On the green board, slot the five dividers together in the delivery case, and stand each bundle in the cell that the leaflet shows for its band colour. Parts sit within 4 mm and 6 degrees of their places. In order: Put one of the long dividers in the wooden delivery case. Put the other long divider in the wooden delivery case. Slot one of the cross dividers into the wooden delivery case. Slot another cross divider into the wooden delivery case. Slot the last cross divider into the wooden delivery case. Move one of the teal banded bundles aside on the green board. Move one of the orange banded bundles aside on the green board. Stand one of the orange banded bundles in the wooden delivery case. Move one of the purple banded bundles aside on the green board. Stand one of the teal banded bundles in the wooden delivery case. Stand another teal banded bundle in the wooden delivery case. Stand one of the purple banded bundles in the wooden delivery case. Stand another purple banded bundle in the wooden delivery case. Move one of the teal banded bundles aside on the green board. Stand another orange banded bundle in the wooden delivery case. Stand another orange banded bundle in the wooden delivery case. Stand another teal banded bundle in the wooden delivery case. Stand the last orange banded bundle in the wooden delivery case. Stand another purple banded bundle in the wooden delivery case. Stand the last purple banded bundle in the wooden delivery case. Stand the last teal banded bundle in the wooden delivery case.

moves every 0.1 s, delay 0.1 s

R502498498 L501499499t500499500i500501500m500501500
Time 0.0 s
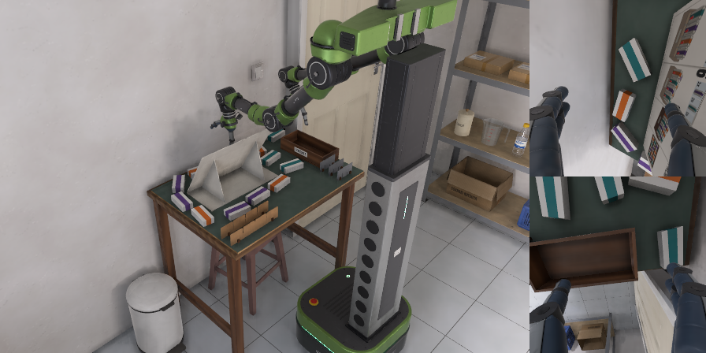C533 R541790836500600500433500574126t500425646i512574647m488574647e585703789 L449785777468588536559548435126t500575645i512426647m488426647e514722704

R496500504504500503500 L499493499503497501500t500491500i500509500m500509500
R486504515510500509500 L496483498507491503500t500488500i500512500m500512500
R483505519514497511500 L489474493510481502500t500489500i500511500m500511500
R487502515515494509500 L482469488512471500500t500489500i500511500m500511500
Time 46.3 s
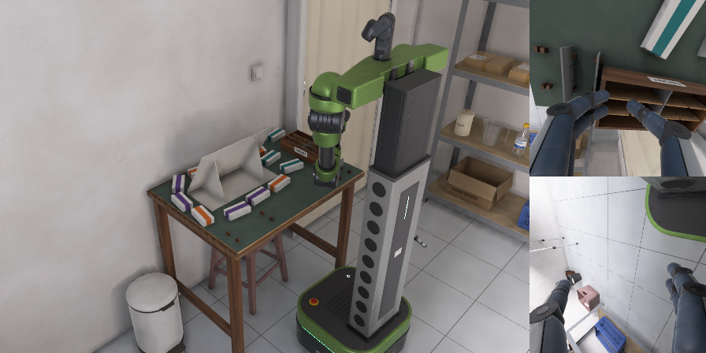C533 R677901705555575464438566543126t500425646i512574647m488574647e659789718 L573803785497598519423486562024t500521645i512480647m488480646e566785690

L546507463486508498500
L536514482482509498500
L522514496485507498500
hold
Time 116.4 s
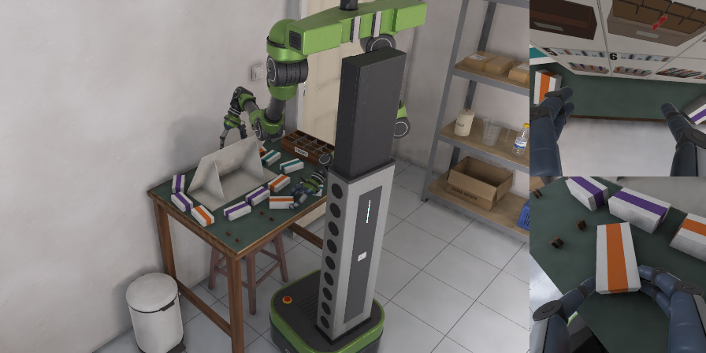C533 R530828705429571501501500600054t500464646i512535647m488535647e642742725 L461792777499600504425502434120t500569645i512432647m488432647e504735705

Ri500499499
Rm500495500
Rt500505499i500496499m500496499
Rt500516496i500488498m500488498
R501495499t500526492i500481496m500480496
R501486499t500528491i500478495m500478495
R500476501498502500500t500527491i500477494m500476494
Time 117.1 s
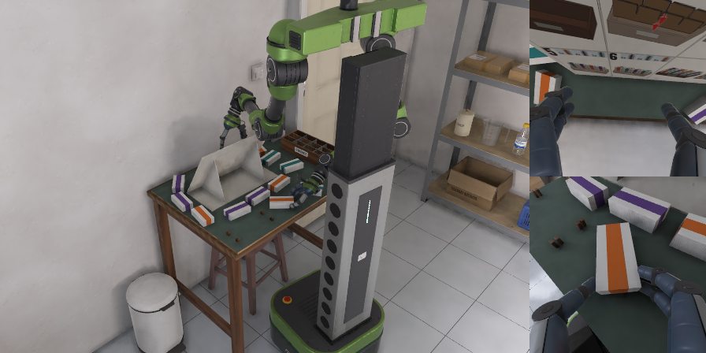C533 R530827705429571500501500600049t500467644i512533646m488534646e643741725 L461792777499600504425502434120t500569645i512432647m488432647e504735705

R499469504495506498500i500476494
R499465513491512496500
R499463525486519493500
R498464536482523491500
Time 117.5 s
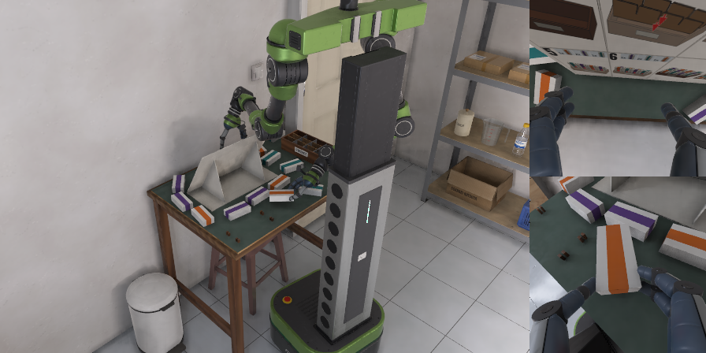C533 R530817708433574502512508599049t500467644i512533646m488533646e647739723 L461792777499600504425502434120t500569645i512432647m488432647e504735705

R498466544479526490500
R498469549478526489500
R499472553478527489500
R499474556478526489500
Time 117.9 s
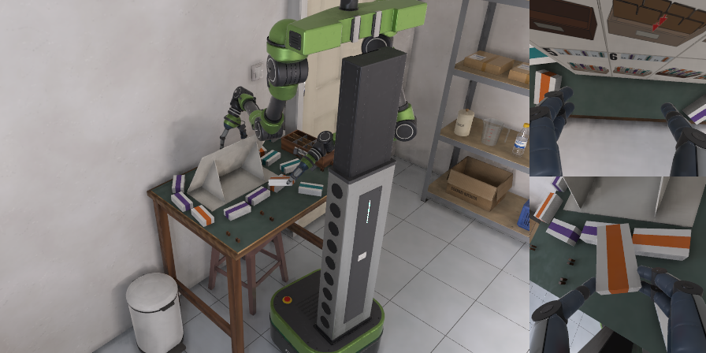C533 R530806724443582500541528587049t500468644i512533646m488533646e646739711 L461792777499600504425502434120t500569645i512432647m488432647e504735705

R500475558477527489500
R500475562477527488500
R500476565476527488500
R501477568475527488500
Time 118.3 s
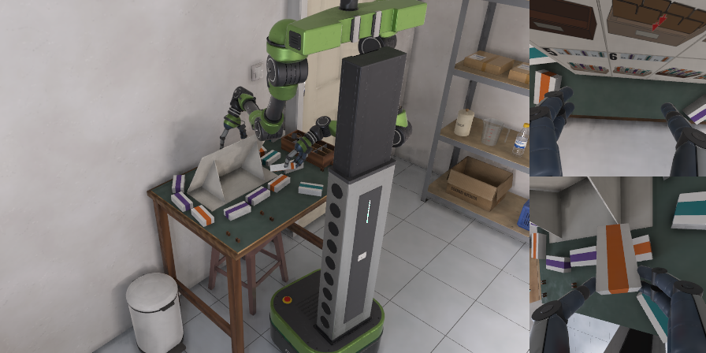C533 R530799744453588493568541560049t500468644i512533646m488533646e634742705 L461792777499600504425502434120t500569645i512432647m488432647e504735705

R502477570475527488500
R502478572475528488500
R503479574475528489500
R503480575474528489500
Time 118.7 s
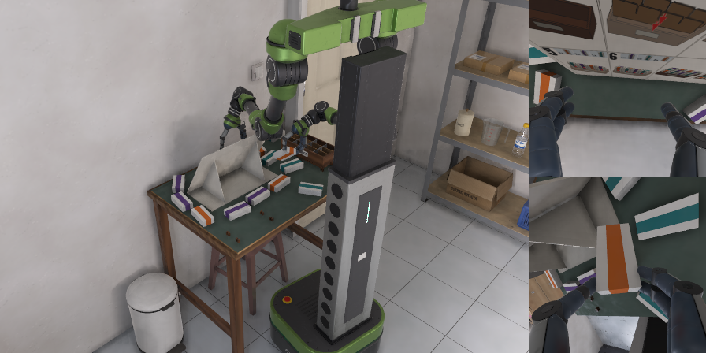C533 R531792767461590480587543523049t500468644i512533646m488533646e619746712 L461792777499600504425502434120t500569645i512432647m488432647e504735705

R504481576474527489500
R504482576475527490500
R505483576475527490500
R506486577476527490500
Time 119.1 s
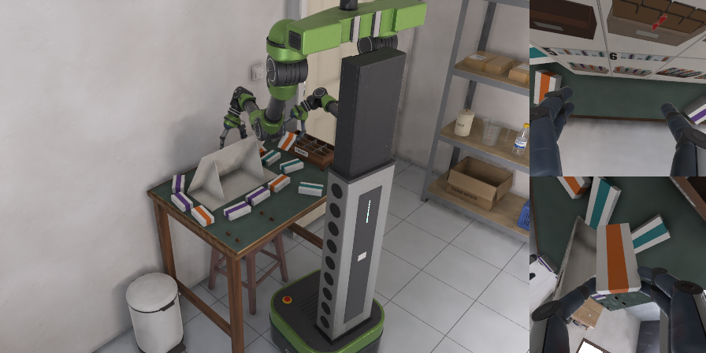C533 R532786791463586465593533484049t500468644i512533646m488533646e607747730 L461792777499600504425502434120t500569645i512432647m488432647e504735705

R506488577476527490500
R507492576477527491500
R507496575477528491500
R507504566479526492500
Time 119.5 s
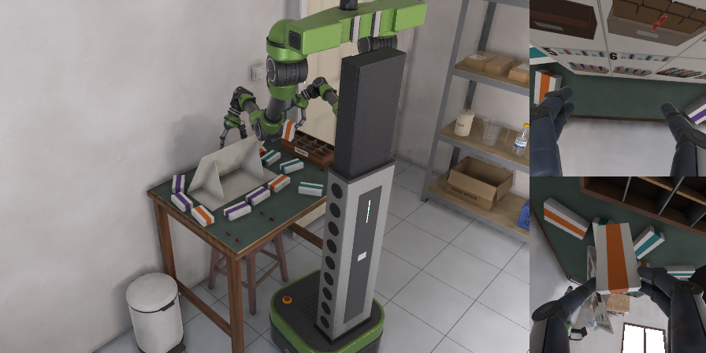C533 R534783817459578454585514449049t500468644i512533646m488533646e601742752 L461792777499600504425502434120t500569645i512432647m488432647e504735705

R506514552482522493500
R505517533488516495500
R503512516494510496500
R501505505
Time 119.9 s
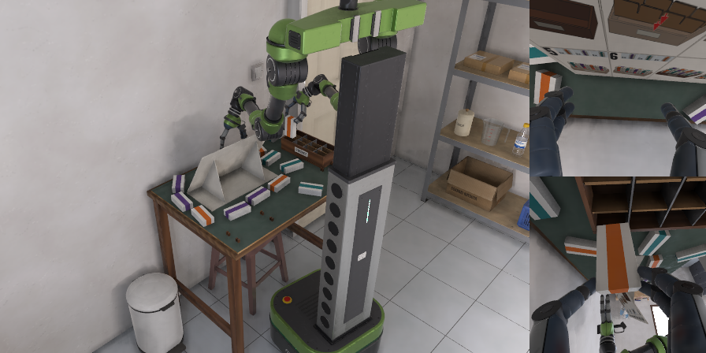C533 R535788831454573449573498431049t500468644i512533646m488533646e599737764 L461792777499600504425502434120t500569645i512432647m488432647e504735705

hold
hold
L500500499
hold
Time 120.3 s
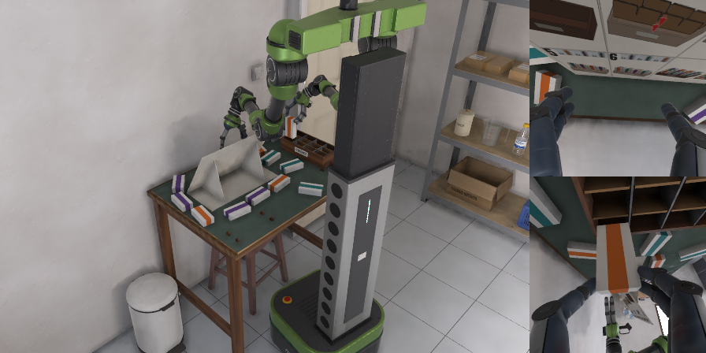C533 R535788831454573450572498430049t500468644i512533646m488533646e598737764 L461792777499600504425502434120t500569645i512432647m488432647e504735705

hold
hold
R500498498
Rt500526493
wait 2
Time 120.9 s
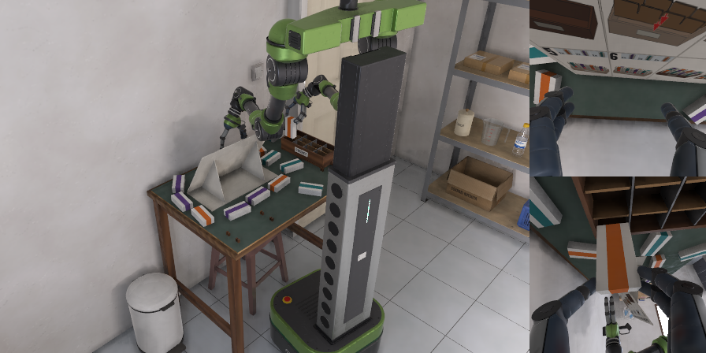C533 R535788831454573450572498430049t500467644i512533646m488533646e598737764 L461792777499600504425502434120t500569645i512432647m488432647e504735705

R500503499499500502500
R499507499498500503500
R499511499
R499514499
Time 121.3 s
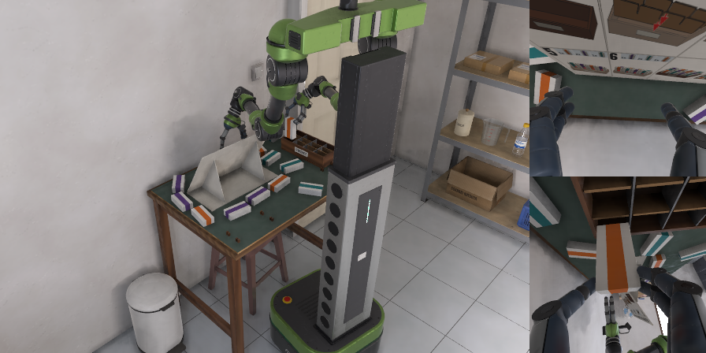C533 R535790831452571449572498430049t500467645i512533646m488533646e598737765 L461792777499600504425502434120t500569645i512432647m488432647e504735705

R500518499499500501500
R500523499
R500526499500500500500
R500527499
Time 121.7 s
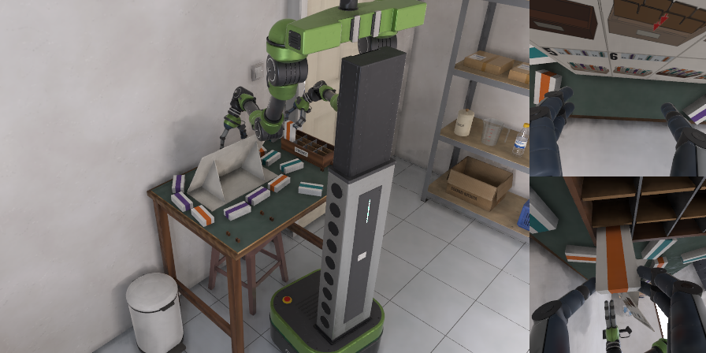C533 R535796831452570448572498430049t500467645i512533646m488533646e598736766 L461792777499600504425502434120t500569645i512432647m488432647e504735705

R500523499
R500519498
R500515498
R500512498t500520495i500482496m500482496
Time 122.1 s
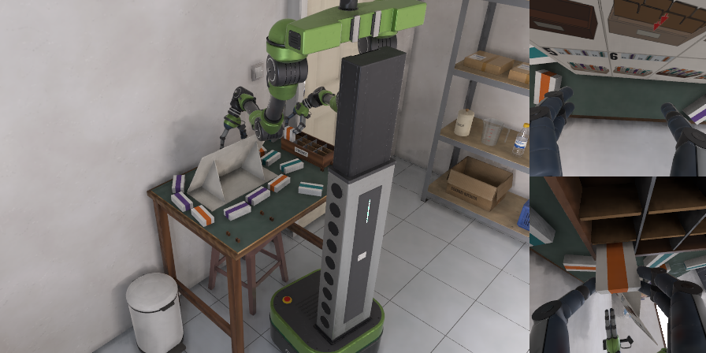C533 R535805831452571448572498431049t500467645i512533646m488533646e597734770 L461792777499600504425502434120t500569645i512432647m488432647e504735705

R500508498t500507499i500494499m500494499
Rt500499500i500501500m500501500
R500501499t500498500i500502500m500502500
Rt500497500i500503500m500503500
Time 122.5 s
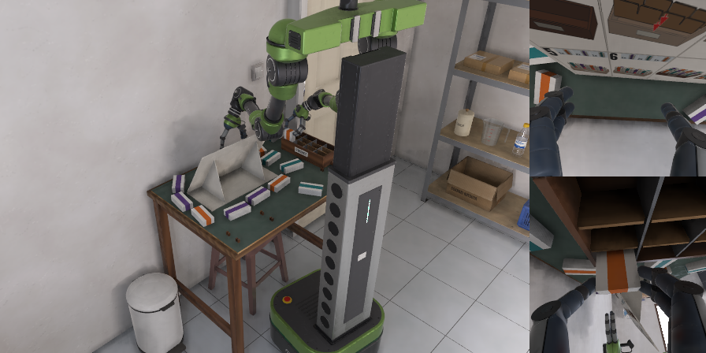C533 R535807831452571448572498430053t500465645i512535646m488535646e597733771 L461792777499600504425502434120t500569645i512432647m488432647e504735705

Rt500497500i500503500m500503500
Rt500497500i500503500m500503500
hold
hold
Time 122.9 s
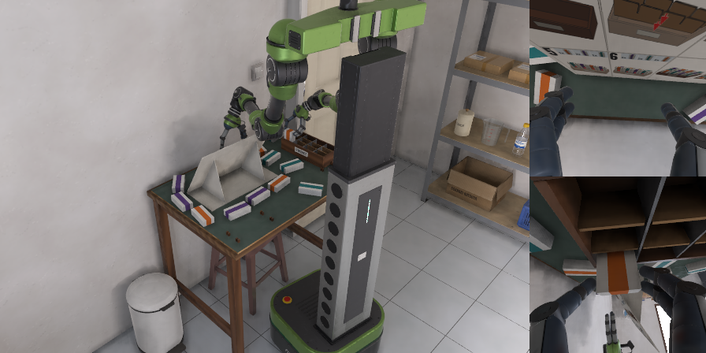C533 R535807831452571448572498430059t500461645i512538646m488538646e597733771 L461792777499600504425502434120t500569645i512432647m488432647e504735705

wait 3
R500492499 L488502490499507498500t500491500i500508500m500508500
R501486500 L474507480498514497500t500487500i500512500m500511500
R501481500 L455517468498520497500t500488500i500511500m500511500
R501478501 L443525461499523497500t500488500i500511500m500510500
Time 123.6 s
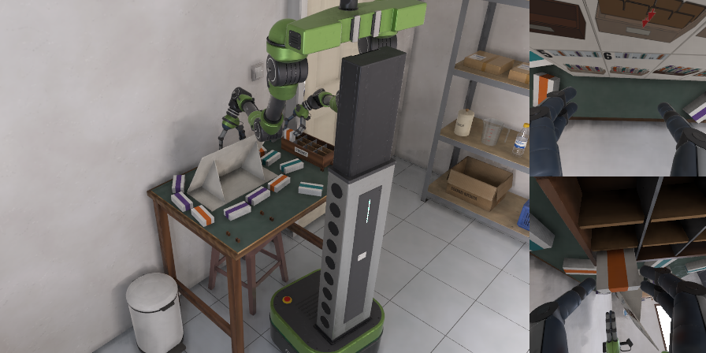C533 R535805831452571448572498430060t500461645i512538646m488538646e597734769 L456794774502600502420503441102t500560646i512441647m488441647e502736701

R502474502 L433527456499523498500t500488500i500512500m500511500
R503469505501499500500 L428525455500522499500t500488500i500512500m500511500
R501461513505499502500 L425519456501521500500t500495500i500505500m500510500
R498454521510500503500 L423515456502520501500t500496500i500505500m500504500
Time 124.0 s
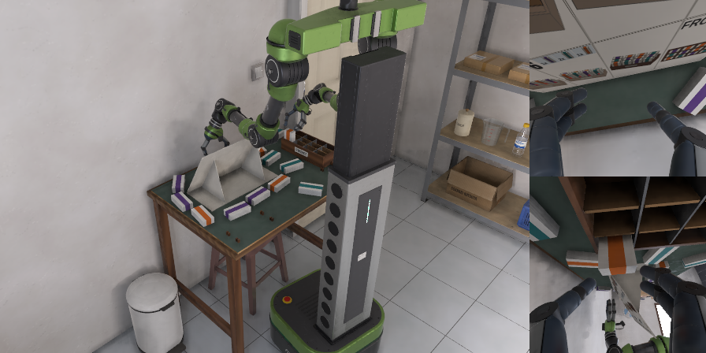C533 R535796833452571449572499431060t500461645i512538646m488538646e598735768 L435802760505600501407505463076t500546646i512454647m488453647e496738694

R493451526515500504500 L422511456503519501500t500499500i500501500m500500499
R491455527516500505500 L423509458503518501500t500494500i500504500m500502500
R492468519512500504500 L432512463503515501500t500499500i500502500
R495482510507500502500 L445515471503513502500t500496500i500504500m500504500
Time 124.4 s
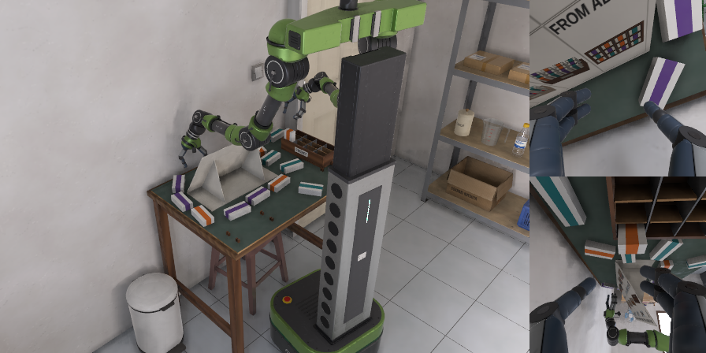C533 R533782841449576460572513432060t500461645i512538646m488538646e598735768 L410806747506600502402506484069t500543646i512457647m488456647e486736690

L466513481t500501500i500500499m500501500
L483507490i500499500
L495501497501502501500t500502500i500499500
L500499499
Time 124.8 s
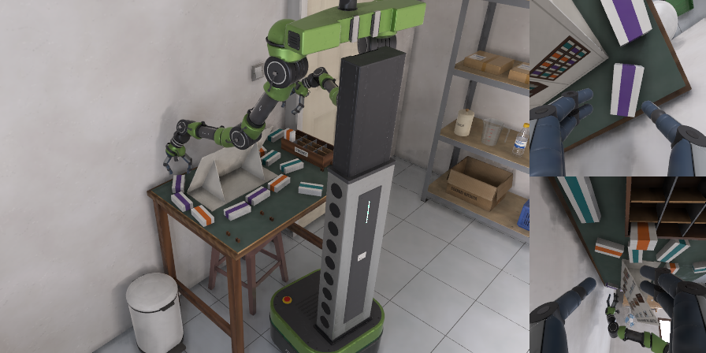C533 R532779843448577463572516432060t500461645i512538646m488538646e598735768 L398810741505600503400506493067t500543646i512458646m488458647e481734690

hold
hold
R501500499
L499507501504499502500
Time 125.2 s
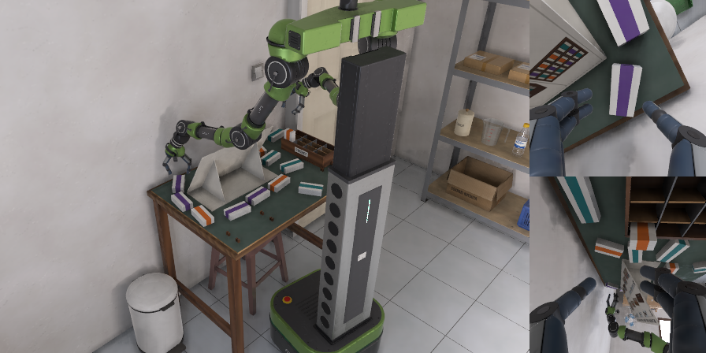C533 R532779843448577463572516432060t500461645i512538646m488538646e598735768 L398810741505600504400505494068t500543646i512458647m488458647e481734689

L496519505509499505500
L495528505511499506500
L494529504508499505500
L496527502
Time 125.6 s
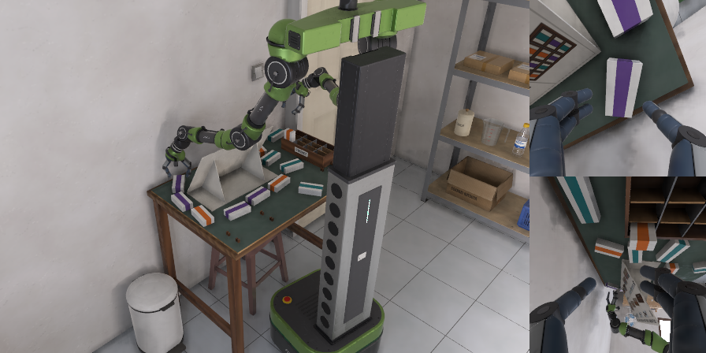C533 R532779843448577463572516432060t500461645i512538646m488538646e598735768 L397818743500599513400501493068t500543646i512458647m488458647e481734689

L497525501
L500523500
L500519500
L501514499t500495500i500505500m500505500
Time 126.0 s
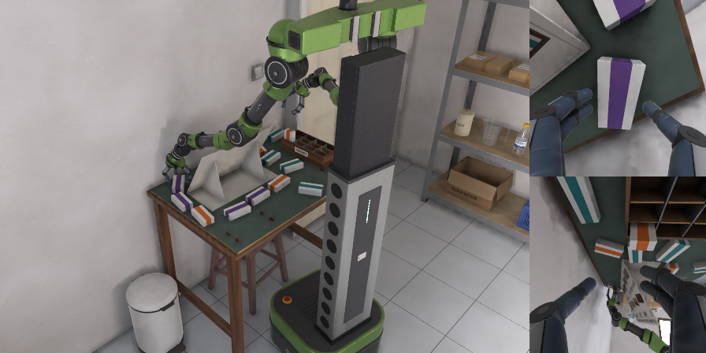C533 R532779843448577463572516432060t500461645i512538646m488538646e598735768 L396825743499599514400500492068t500543646i512458647m488458647e477732691

hold
Lt500495500i500505500m500505500
Lt500495500i500505500m500505500
Lt500495500i500505500m500505500
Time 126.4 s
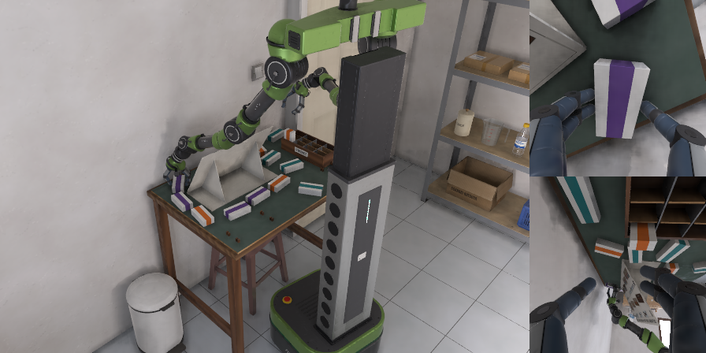C533 R532779843448577463572516432060t500461645i512538646m488538646e598735768 L396828743499599514400500492058t500538646i512463647m488463647e475729693

Lt500495500i500505500m500505500
Lt500495500i500505500m500505500
Lt500495499i500503499
Lt500485496i500511498m500512498
Lt500474492i500519495m500520495
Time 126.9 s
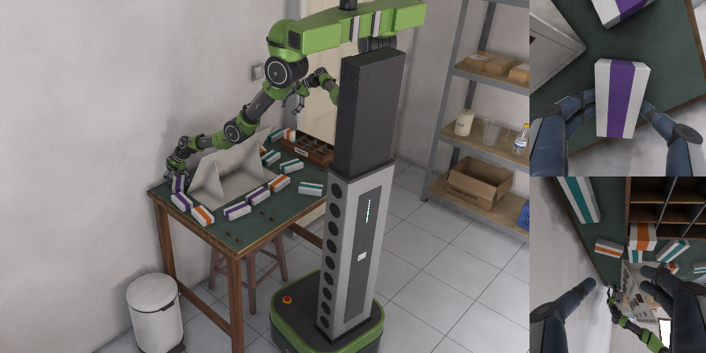C533 R532779843448577463572516432060t500461645i512538646m488538646e598735768 L396828743499599514400500492051t500534645i512466646m488466647e475729693

Lt500472490i500522494m500523493
Lt500472491i500524494m500524493
L501494499
L501485499
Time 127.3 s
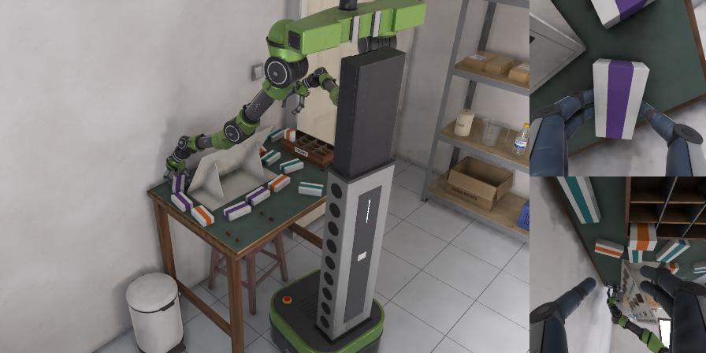C533 R532779843448577463572516432060t500461645i512538646m488538646e598735768 L396828743499599514400500492049t500532645i512466646m488466647e475729693

L501476499t500473491
L502470498
L504465497498500498500
L508461493492501495500
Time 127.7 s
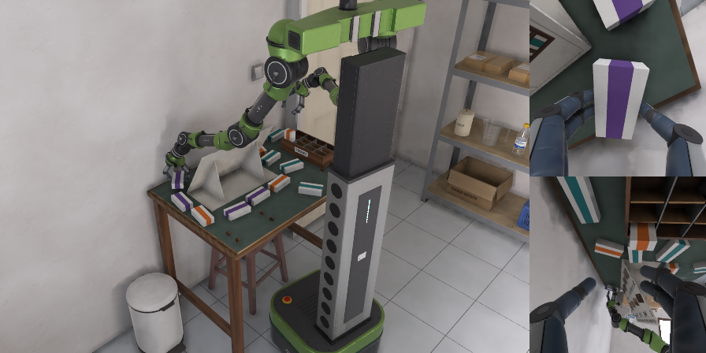C533 R532779843448577463572516432060t500461645i512538646m488538646e598735768 L396820743499599513400500492049t500532645i512466646m488466647e480733689

L512454491490502494500
L515446490492503494500
L518438490496505496500
L523432490499506497500
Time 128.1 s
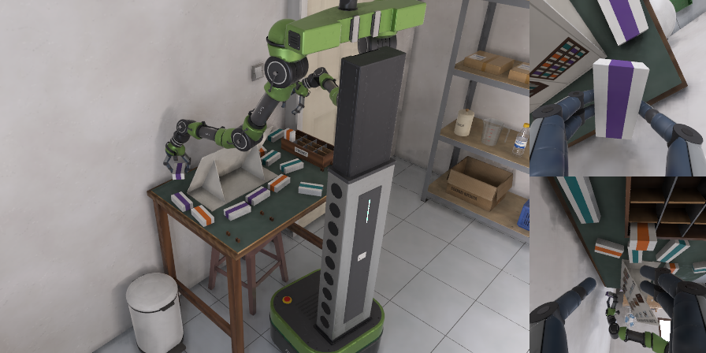C533 R532779843448577463572516432060t500461645i512538646m488538646e598735768 L400803740505600505400505495049t500532645i512466646m488466647e484736687

L529430490501508497500
L535430490502509496500
L541432490502510496500
L547434490502511496500
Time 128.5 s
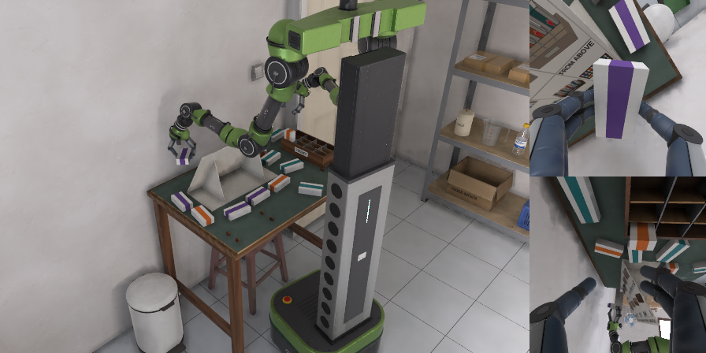C533 R532779843448577463572516432060t500461645i512538646m488538646e598735768 L410781737508599506400508504049t500532645i512466646m488466647e491740682

L553438490502513495500
L559442489502515495500
L564448488501517495500
L570455487501518495500
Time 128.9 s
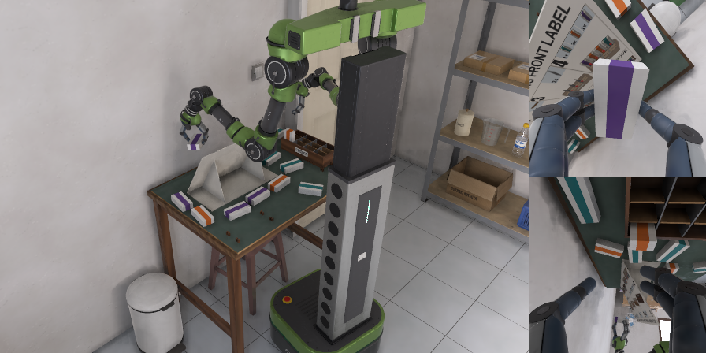C533 R532779843448577463572516432060t500461645i512538646m488538646e598735768 L428761734513599506403512520049t500532645i512466646m488466647e498743678

L575464486501520495500
L579474484502521495500
L581486483502523495500
L582498482502524496500
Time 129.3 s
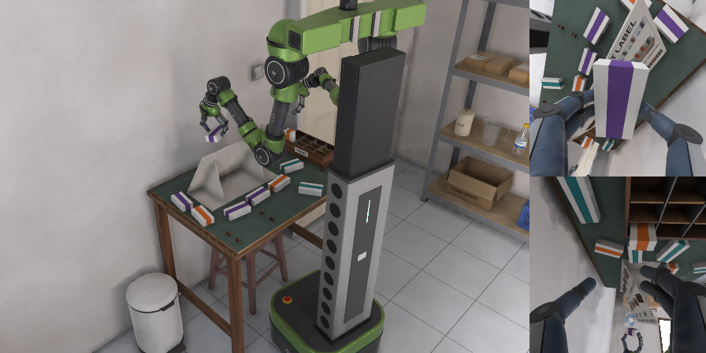C533 R532779843448577463572516432060t500461645i512538646m488538646e598735768 L453752729518598505410515541049t500532645i512466646m488466647e509746671

L581510481501524496500
L578521481501524497500
L574530481501523498500
L570539481502522499500
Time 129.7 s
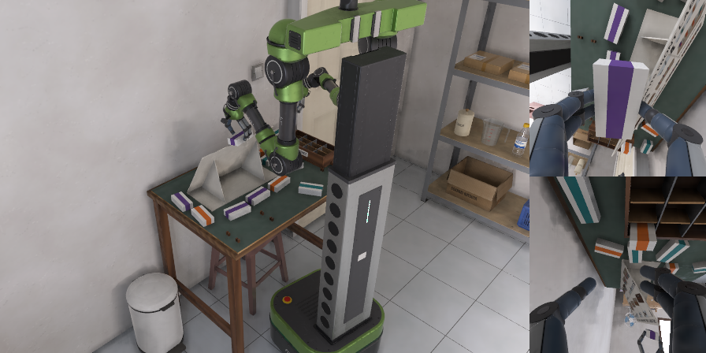C533 R532779843448577463572516432060t500461645i512538646m488538646e598735768 L479757724521598500425516564049t500532645i512466646m488466647e524747655

L566546482503522500500
L562553482503521501500
L557558482504520501500
L554563481504520502500
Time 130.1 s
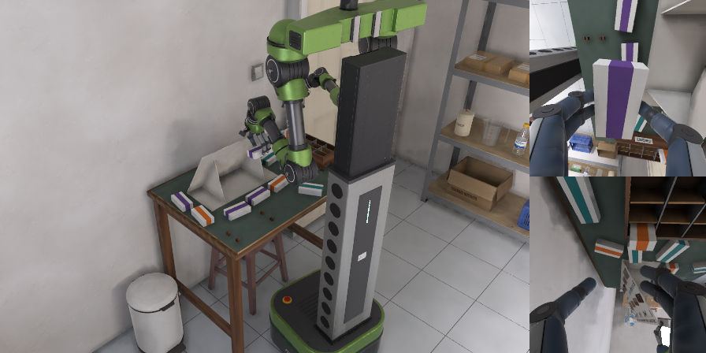C533 R532779843448577463572516432060t500461645i512538646m488538646e598735769 L499773718520598497442514581049t500532645i512466646m488466647e534741631

L549567482504519502500
L546571482505518502500
L541574484505517502500
L536575485505516502500
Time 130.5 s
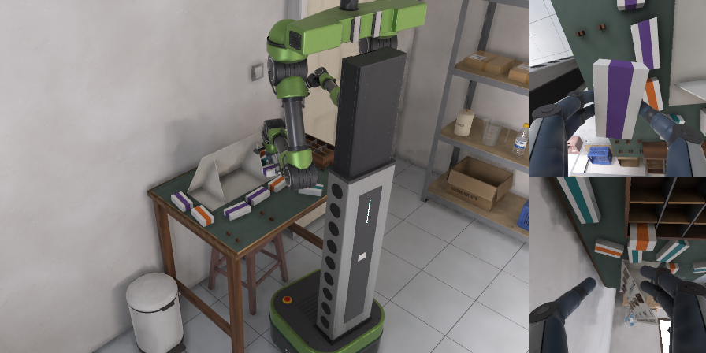C533 R532779843448577463572516432060t500461645i512538646m488538646e598735769 L514795713517599498460509591049t500532645i512466646m488466647e529734614

L528572487505514502500
L520564490505511502500
L513549492504508501500
L507529495
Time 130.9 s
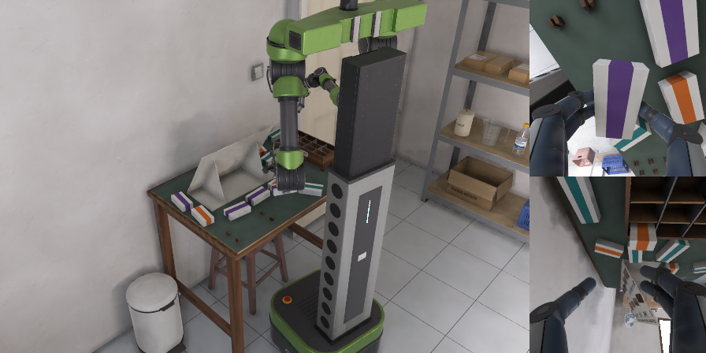C533 R532779843448577463572516432060t500461645i512538646m488538646e598735769 L522816710514599500473504596049t500532645i512466646m488466647e521733611

hold
hold
L501501499
hold
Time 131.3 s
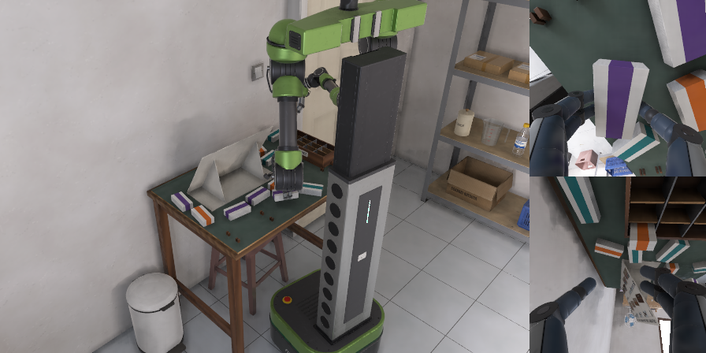C533 R532779843448577463572516432060t500461645i512538646m488538646e598735769 L522820710514599501475503597049t500532645i512466646m488466647e520733611

L501501499
L501508499
L501515499501500501500
L500519499
L500518499
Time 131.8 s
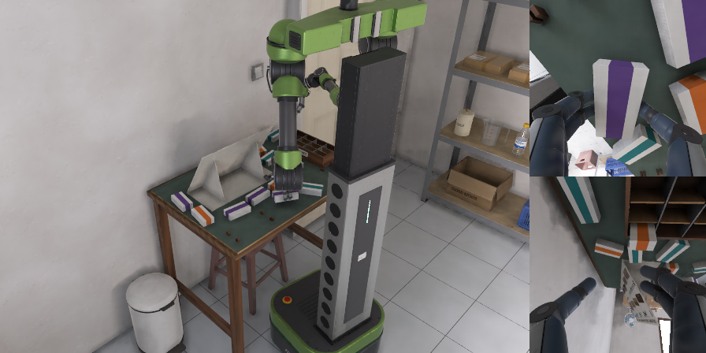C533 R532779843448577463572516432060t500461645i512538646m488538646e598735769 L523823710514599501475503597049t500532645i512466646m488466647e520734612

L500515499501500500500
L501512499t500480495i500518496m500519496
L501508499t500493499i500506499m500507499
Lt500501500i500499500m500499500
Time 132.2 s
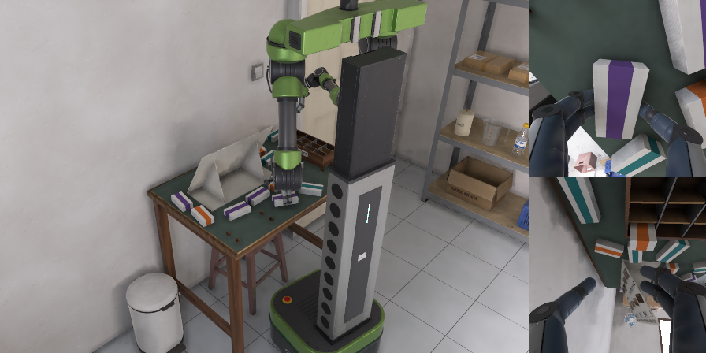C533 R532779843448577463572516432060t500461645i512538646m488538646e598735769 L523827709514599502475502597049t500532645i512466646m488466647e520734614

L500501499t500502500i500498500m500498500
Lt500503500i500497500m500497500
Lt500504500i500496500m500496500
Lt500507500i500494500m500495500
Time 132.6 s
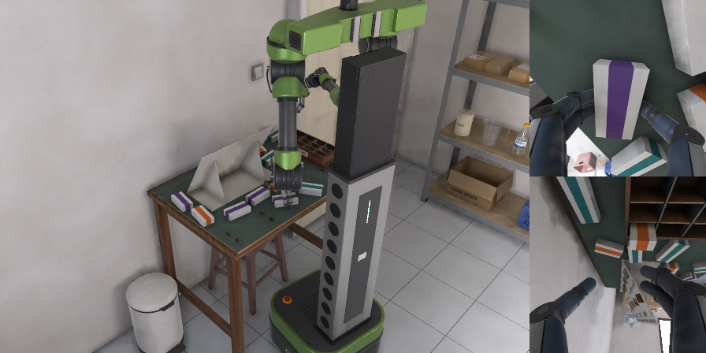C533 R532779843448577463572516432060t500461645i512538646m488538646e598735769 L523828709514599502475502597055t500536645i512464646m488464647e520735614

Li500497500
Lt500504501i500498500m500498500
hold
hold
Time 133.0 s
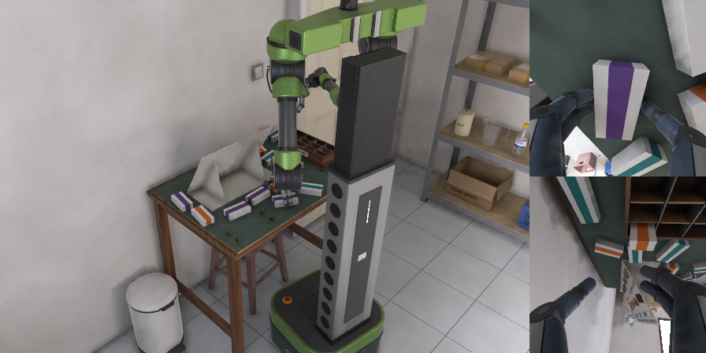C533 R532779843448577463572516432060t500461645i512538646m488538646e598735769 L523828709514599502475502597065t500542646i512460646m488460647e520735614

hold
R499495500508501505500t500495500i500505500m500505500 L501487499
R497492500516503510500 L500474498
R493491501524507516500m500504500 L495460497499495503500
R489492502529510519500 L487453496497488505500
R484494503532515520500 L473448494495480509500
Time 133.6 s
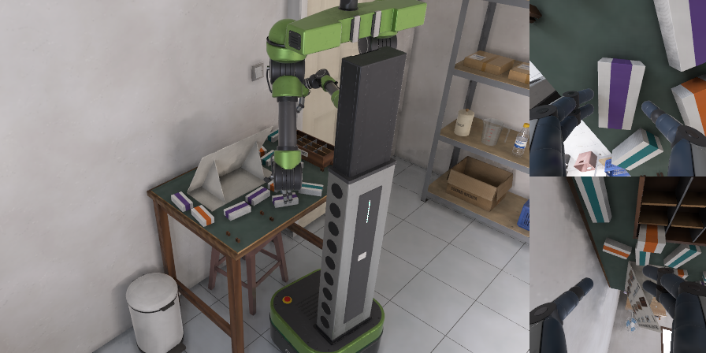C533 R531777844438576479566536434068t500457645i512542646m488542646e601740759 L522820709512599502473502596065t500542646i512460646m488460647e519732610

R481496505532520518500 L458446491493473511500
R478498507530525514500 L446448488491468513500
R477500508527528509500 L438453485490466513500
R478502508525528499500 L436459483490466512500
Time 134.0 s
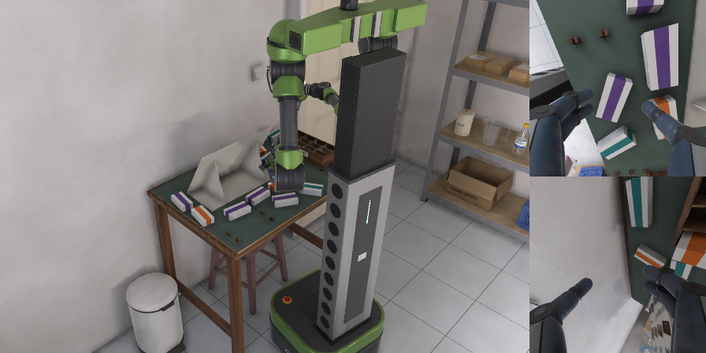C533 R523775847425563519543569441069t500456645i512543646m488542646e602745744 L508803706501600496445504584065t500542646i512460646m488460647e525732610

R479502506522527490500 L436464482490467511500
R483502504518521484500 L444471482491471509500
R487502501514515481500 L453478484493476507500
R490501501512510481500 L460484486494480506500
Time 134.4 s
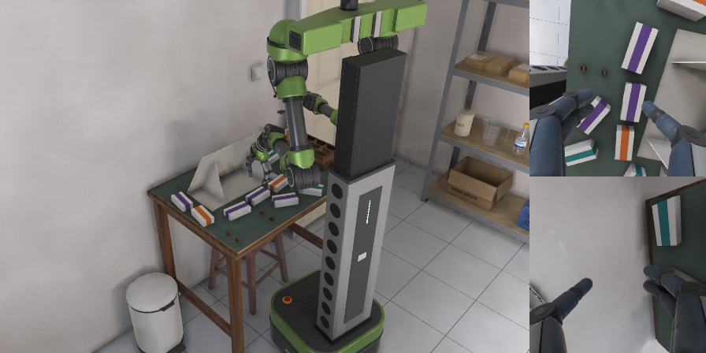C533 R517776851441560553534579449069t500456645i512543646m488542646e601745739 L488792701494599485419504559065t500542646i512460646m488460647e536735619

R491499501511508480500 L462486487495482505500
R490500501513508476500 L454485483494478505500
R488501502513510470500 L444484478494474504500
R485501503511512464500 L435485473494471504500
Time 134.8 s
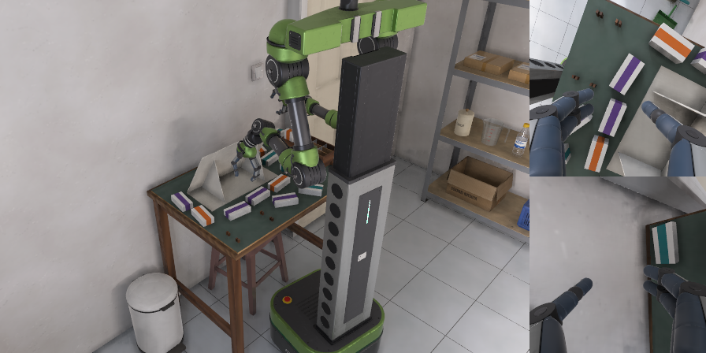C533 R514777852462564567549575456069t500456645i512543646m488542646e597745740 L474787696493597478408502538065t500542646i512460646m488460647e540740631

R483502504506513462500 L430487470495470503500
R483504504497513462500 L428490467497470503500
R484505504487512464500 L428494463500471502500
R487506503480510466500 L429498459503473502500
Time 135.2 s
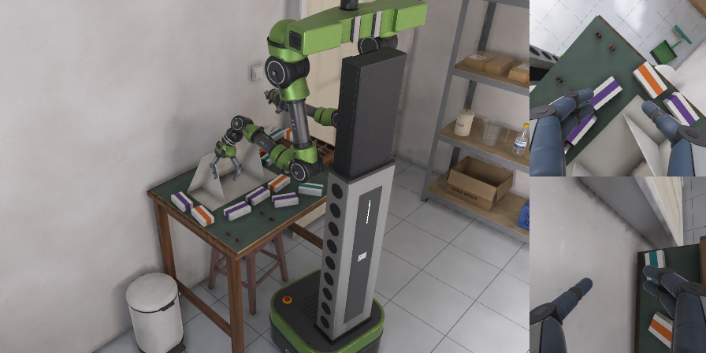C533 R510778854500568573569553450069t500456645i512543646m488542646e583740748 L452783686500596472400501505065t500542646i512460646m488460647e535745650

R490507501476506468500 L430503457506476502500
R493507500476502473500 L433509454510479504500
R496507500479500478500 L436514452513482505500
R499504500486500486500 L442520450518486508500
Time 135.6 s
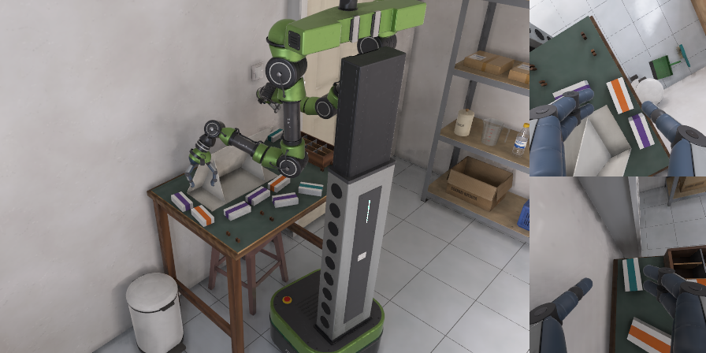C533 R507781854528578556576517438069t500456645i512543646m488542646e571732757 L432784675505598479402501481065t500542646i512460646m488460647e526747658

L448524451521490510500
L460525456522494513500
L472522464520498514500
L485515477514499512500
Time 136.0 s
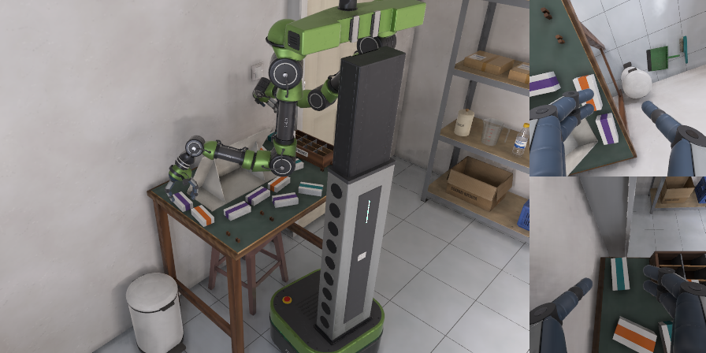C533 R507782854538580547577500436069t500456645i512543646m488542646e565726762 L414792660498600501405499468065t500542646i512460646m488460647e518747661

L493508488
hold
hold
hold
